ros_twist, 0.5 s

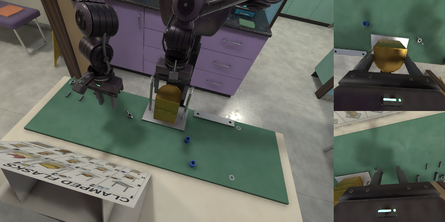R 514 -197 982, 0 0 -100, -9 -100 0, 40. L 424 3 1023, 0 0 -100, 2 -100 0, 89. Base. Camera 873 47 1466, -63 -6 -77, -24 96 12

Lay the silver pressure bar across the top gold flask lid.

right_twist: {linear: {x: 0.000, y: 0.000, z: 0.000}, angular: {x: 0.00, y: 0.00, z: 0.00}}
right_gripper: {position: 0.040}
left_twist: {linear: {x: 0.000, y: -0.001, z: 0.007}, angular: {x: 0.00, y: 0.00, z: 0.00}}
left_gripper: {position: 0.104}
cmd_vel: {linear: {x: 0.000, y: 0.000}, angular: {z: 0.000}}
